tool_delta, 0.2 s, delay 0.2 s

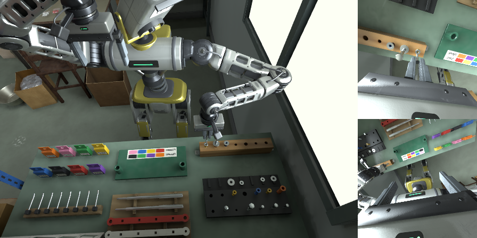R -228 337 456, 0 100 0, -100 0 7, 110. L 73 729 440, 0 100 0, -100 0 -4, 10. Base. Camera 881, -5 81 59, 100 6 0

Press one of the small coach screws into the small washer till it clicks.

R500500500 L500501504500500500490 B500500500
